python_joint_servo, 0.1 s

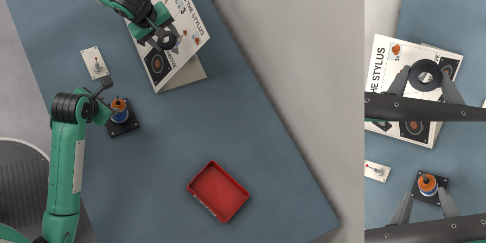R joints 37 22 -52 121 -149 91 29, 528 -12 161, 45 33 -83, 59 -81 0, 46. L joints 63 25 -55 92 44 -88 151, 730 111 246, 50 -10 -86, -86 -20 -47, 54. Torso joints 747. Camera 483 -502 1232, 21 34 -92, 95 -28 11
right.servo_j([0.647, 0.381, -0.907, 2.108, -2.606, 1.587, 0.512])
right.gripper.move(0.046)
left.servo_j([1.106, 0.434, -0.965, 1.601, 0.773, -1.543, 2.638])
left.gripper.move(0.054)
torso.move(0.747)

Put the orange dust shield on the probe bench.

right.servo_j([0.657, 0.365, -0.913, 2.059, -2.609, 1.561, 0.497])
left.servo_j([1.105, 0.434, -0.964, 1.600, 0.773, -1.542, 2.637])
left.gripper.move(0.046)
